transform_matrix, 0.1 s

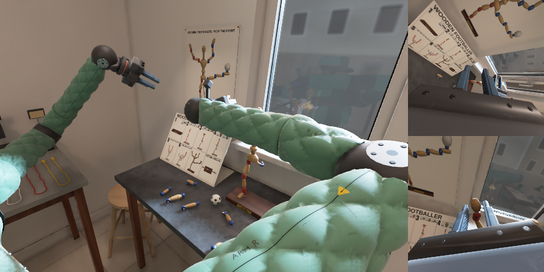R 875 79 427, 99 13 -7, 14 -88 45, 32. L 712 366 487, 82 -28 -50, 22 -65 72, 27. Camera 216 -413 630, 66 64 -39, 70 -72 2
right matrix: 0.005 0.145 0.989 0.875 0.459 -0.879 0.126 0.079 0.888 0.454 -0.071 0.427; gripper: 0.032
left matrix: 0.525 0.218 0.823 0.712 0.704 -0.654 -0.276 0.366 0.478 0.724 -0.497 0.487; gripper: 0.027

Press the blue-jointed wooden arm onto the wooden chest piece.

right matrix: 0.004 0.144 0.990 0.872 0.459 -0.879 0.126 0.079 0.888 0.454 -0.070 0.428
left matrix: 0.529 0.225 0.818 0.712 0.705 -0.652 -0.277 0.364 0.471 0.724 -0.504 0.486
